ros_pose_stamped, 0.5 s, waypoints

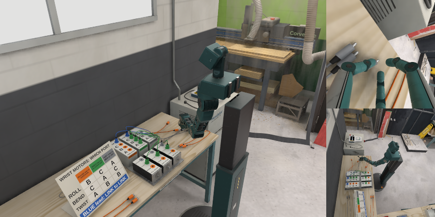R 443 -391 33, -13 -68 -72, -92 -18 34, 29, tips 0 -22 152, 20 11 152, -20 11 153. Base. Camera -559 1183 1252, 56 -67 -48, -78 -63 -2
pose: {position: {x: 0.4425, y: -0.3906, z: 0.0331}, orientation: {x: 0.751, y: -0.543, z: 0.157, w: 0.341}}
gripper: {position: 0.0287}
thumb: {thumb_x: 0.0000, thumb_y: -0.0223, thumb_z: 0.1521}
index: {index_x: 0.0197, index_y: 0.0114, index_z: 0.1522}
middle: {middle_x: -0.0199, middle_y: 0.0115, middle_z: 0.1525}
base: {forward: 0.0000, left: 0.0000, turn_left: 0.000}

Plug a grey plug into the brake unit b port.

pose: {position: {x: 0.4466, y: -0.3924, z: 0.0331}, orientation: {x: 0.750, y: -0.546, z: 0.152, w: 0.340}}
gripper: {position: 0.0294}
thumb: {thumb_x: 0.0000, thumb_y: -0.0224, thumb_z: 0.1520}
index: {index_x: 0.0198, index_y: 0.0113, index_z: 0.1522}
middle: {middle_x: -0.0203, middle_y: 0.0117, middle_z: 0.1524}
base: {forward: -0.0002, left: 0.0000, turn_left: 0.000}
